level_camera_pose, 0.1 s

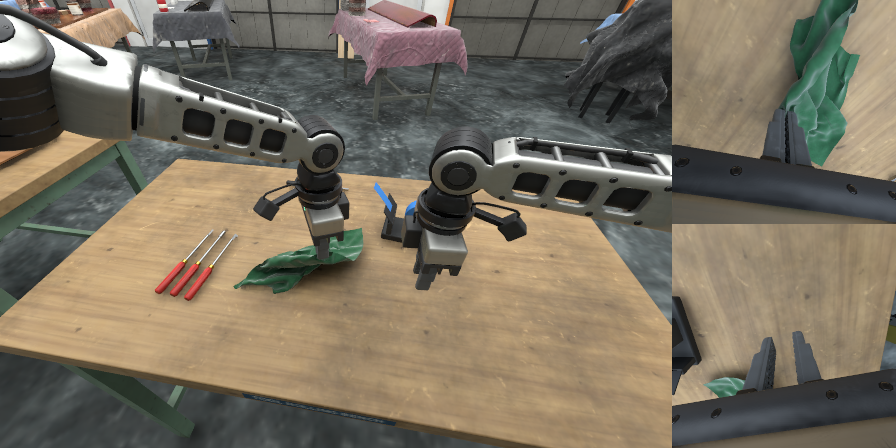R 139 373 281, 0 100 0, -9 0 -100, 21. L -25 387 348, 0 100 0, -27 0 96, 2. Base. Camera 1326, 0 68 73, 100 0 0
R535593320500600500491500400021 L494597337500600500473500596002 B500500500

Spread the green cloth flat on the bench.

L496599332500600500485500599000
